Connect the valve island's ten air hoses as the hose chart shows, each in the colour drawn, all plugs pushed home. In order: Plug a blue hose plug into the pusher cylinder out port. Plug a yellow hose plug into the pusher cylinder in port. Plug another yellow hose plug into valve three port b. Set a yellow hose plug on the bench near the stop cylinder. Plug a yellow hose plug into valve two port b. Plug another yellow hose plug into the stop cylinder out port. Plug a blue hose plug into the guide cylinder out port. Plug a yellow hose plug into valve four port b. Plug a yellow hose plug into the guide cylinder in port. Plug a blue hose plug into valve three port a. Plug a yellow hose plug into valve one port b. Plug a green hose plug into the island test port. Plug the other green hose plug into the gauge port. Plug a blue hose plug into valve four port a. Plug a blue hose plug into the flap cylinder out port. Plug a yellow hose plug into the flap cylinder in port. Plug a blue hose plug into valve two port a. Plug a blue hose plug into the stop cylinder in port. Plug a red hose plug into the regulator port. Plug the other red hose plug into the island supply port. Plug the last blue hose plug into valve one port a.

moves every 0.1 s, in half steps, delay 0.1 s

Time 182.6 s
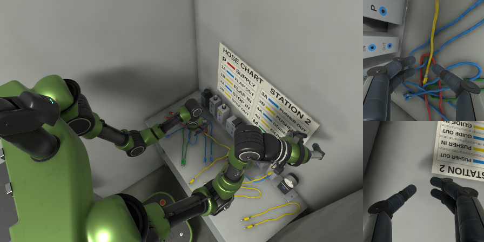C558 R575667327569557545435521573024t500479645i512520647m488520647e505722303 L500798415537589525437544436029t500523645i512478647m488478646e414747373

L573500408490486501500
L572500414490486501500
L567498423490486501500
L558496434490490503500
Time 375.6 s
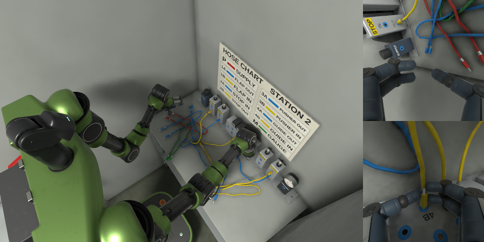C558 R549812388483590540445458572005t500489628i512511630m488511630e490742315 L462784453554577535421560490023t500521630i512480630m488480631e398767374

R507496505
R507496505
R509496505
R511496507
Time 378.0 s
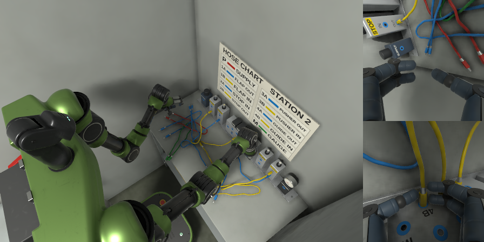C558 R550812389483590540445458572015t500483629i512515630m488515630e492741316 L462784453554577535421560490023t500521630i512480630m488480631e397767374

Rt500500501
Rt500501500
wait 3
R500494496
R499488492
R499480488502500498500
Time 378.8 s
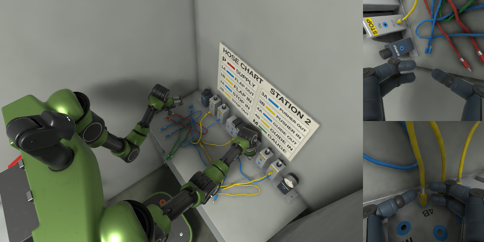C558 R550812389483590540445458572018t500482629i512516630m488517631e491741316 L462784453554577535421560490023t500521630i512480630m488480631e397767374

R496474484501500496500
R496474482503500496500
R496476482
R496484486
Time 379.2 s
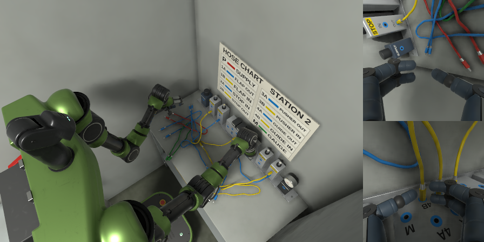C558 R550807386485590541444458571018t500482629i512516630m488517631e489744313 L462784453554577535421560490023t500521630i512480630m488480631e397767374

R497488490
hold
hold
hold
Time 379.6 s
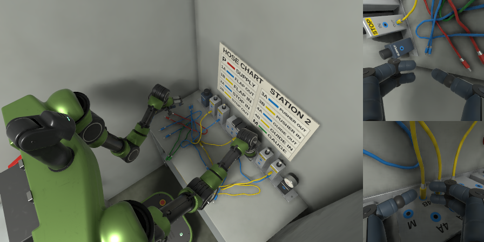C558 R550806385485590541444458571018t500482629i512516630m488517631e488746311 L462784453554577535421560490023t500521630i512480630m488480631e398767374

R500492498 L498494498
R500480498e502482502 L498480496e500482500
R500462498e502464502 L498462498e500466502
R498446498e500452502 L500446498e502452504
R498440498e500450502 L500440498e505450505
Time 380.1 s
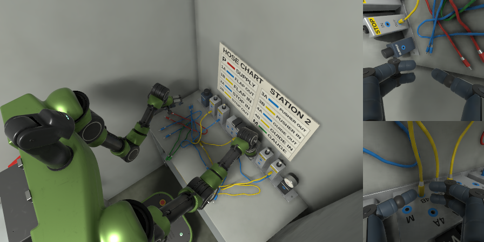C558 R550803385485590542444458571018t500482629i512516630m488517631e488744311 L462781453554577535421560490023t500521630i512480630m488480631e398765374

R498444498e500448502 L500444496e502450504
R500448498e502448502 L500448496e502450502
R500452498e502448502 L500452498e500450500
R500460498e502448502 L498460498e498452498
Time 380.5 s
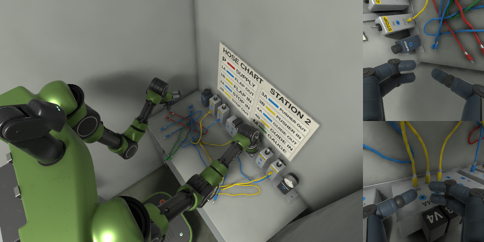C558 R549793385485590542444458571018t500482629i512516630m488517631e488735311 L462771453554577535421560490023t500521630i512480630m488480631e398756374

R500476498e502462502 L498476498e498464496
hold
hold
hold
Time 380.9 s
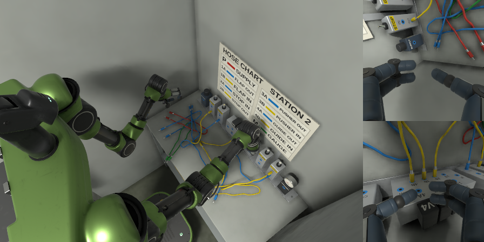C558 R550788385485590542444458571018t500482629i512516630m488517631e488728311 L462766453554577535421560490023t500521630i512480630m488480631e397749373

R499494488496504497500i500501500 L508498481501498496500
R497492474489506495500t500499500m500501500 L517502462503498490500
R497490458481512494500 L530510434506496483500
R498488448475516493500t500498500i500502500m500502500 L542518414507494479500
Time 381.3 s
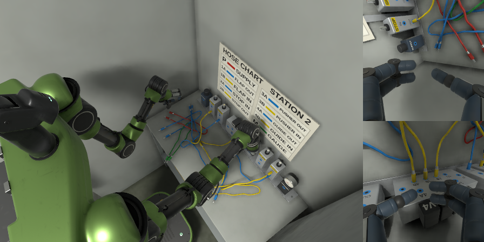C558 R550787383487591539444461573018t500482629i512517630m488517631e487729311 L463766451555575536422562490023t500521630i512480630m488480631e396750371

R497488442471518492500t500499500m500501500 L548526401502492486500
R497488440469518492500t500499500m500502500 L552532399493494495500
R498490438467516494500t500499500m500501500 L552538401488494503500
R500488439467516494500i500501500m500501500 L553544405485494508500
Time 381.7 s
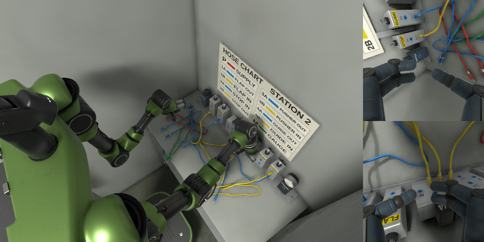C558 R549786373495597525451476584021t500480629i512519630m488519631e485730310 L471771434560570540428569487023t500521630i512480630m488480631e390751362

R501490445471514496500t500499500 L553550409485494508500
R500490454475512497500 L552552413487494506500
R497492462482510498500 L552554415487492506500
R497494472486506498500 L552556419485492508500
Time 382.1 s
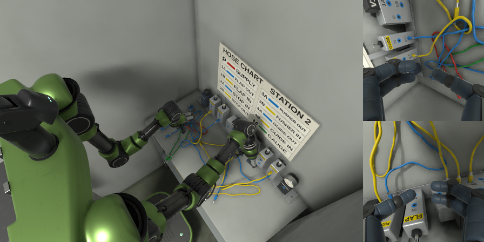C558 R550784363499600507459493591023t500479630i512519630m488519631e485730310 L481780418555576536426564478023t500521630i512480630m488480631e391751361

R498496484 L553562421483492512500
L551568423484494514500
R500498498 L547576428482494516500
L542580434480494519500
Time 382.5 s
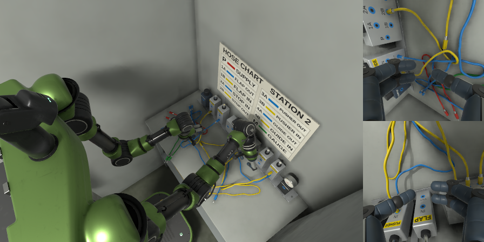C558 R550783359500600501461500592023t500479630i512519630m488519631e485730311 L490791403547582532423556469023t500521630i512480630m488480631e397750363

L533574445482494516500
L525564457486494514500
L516550468489496509500
L511536476493498507500
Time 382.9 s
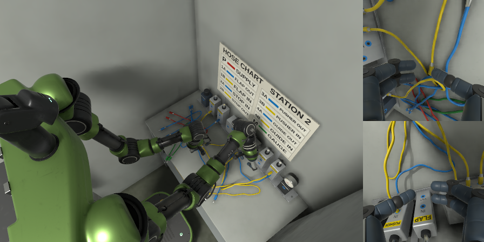C558 R550784359500600500461500592023t500479630i512519630m488519631e485730311 L497805393537590525419544460023t500521630i512480630m488480631e407749364

L504520487
L501508494
hold
hold
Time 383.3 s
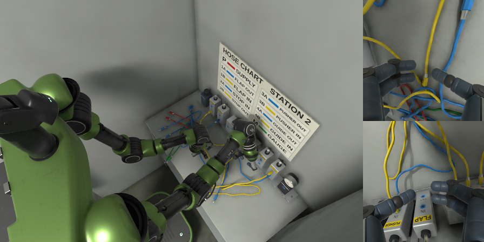C558 R550784359500600500461500592023t500479630i512519630m488519631e485730310 L499811390534591522418540458023t500521630i512480630m488480631e410748364

hold
L500504502497500504500t500499500m500501500
L502510504495500509500t500497498i500502499m500502499
L505520509490500515500t500499500i500501500m500501500
L504526514486502520500t500497498i500502499m500502499
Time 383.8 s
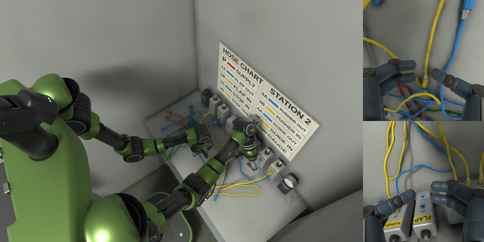C558 R550783359500600500461500592023t500479630i512519630m488519631e485730310 L499812390531593520417537457021t500519629i512481630m488481630e412747365

L504528514485502524500t500495498i500504499m500504499
L503528510485502524500t500500501i500500501m500501500
L503524506485502524500t500498500i500502500m500502500
L500522502485500524500t500501502i500500501m500500501
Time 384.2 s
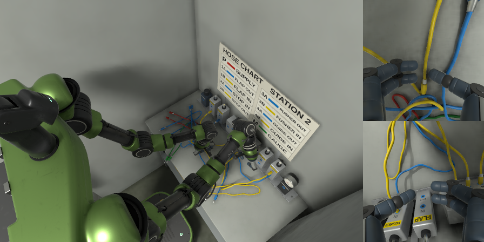C558 R550784360500600500461500592023t500479630i512519630m488519631e485730310 L500818392517598511413520456016t500517628i512483630m488484630e423743369

L500518500485500522500t500497499i500502499m500502499
L500514500488500520500t500501501i500501501m500500501
L500506500490500513500
L498502500493500509500i500500501
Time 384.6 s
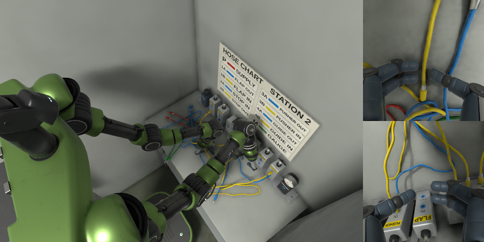C558 R550784359500600500461500592023t500479630i512519630m488519631e485730310 L500821393503600503411504455015t500516629i512484630m488484630e435736374

hold
hold
hold
Lt500497501i500504500m500505500
L498500498t500496501i500505500
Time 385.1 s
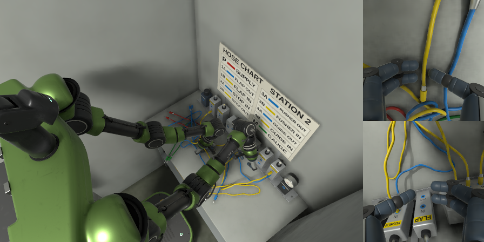C558 R550784359500600501461500592023t500479630i512519630m488519631e485730310 L500821393501600500411500455015t500517629i512484631m488484631e439733376

Lt500496501i500505500m500505500
Lt500495501i500505500m500506500
L498500500500500500500t500495501i500505500m500505500
Lt500495500i500505499m500506499
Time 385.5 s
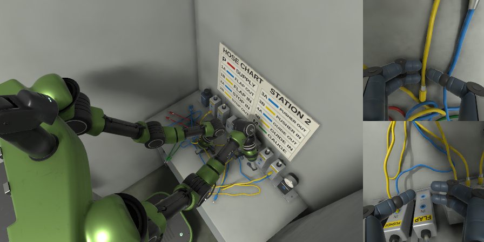C558 R549783359500600501461500592023t500479630i512519630m488519631e485730310 L500821392500600500411500455005t500512629i512489631m488489631e439733376

Lt500495499i500506499m500506499
Lt500499499i500506499m500506499
Lt500498498i500502498m500502498
L498502498t500494497i500504497m500504497
